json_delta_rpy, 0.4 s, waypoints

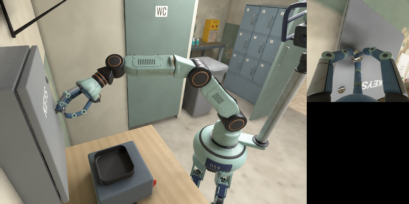R 479 -626 1345, 82 -38 -42, 50 84 21, 31, tips 0 -24 146, 20 11 146, -20 11 147. Camera 865 -179 1707, -81 -25 -53, -32 94 5

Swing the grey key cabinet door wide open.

{"arm": {"position": {"x": -18.1, "y": 26.9, "z": -0.5}, "rotation": {"roll": 2.0, "pitch": 1.7, "yaw": -6.0}, "grip": 0.11, "thumb": {"thumb_x": 0.0, "thumb_y": 10.9, "thumb_z": -4.0}, "index": {"index_x": -14.3, "index_y": -8.1, "index_z": -6.0}, "middle": {"middle_x": 15.7, "middle_y": -8.0, "middle_z": -6.9}}}
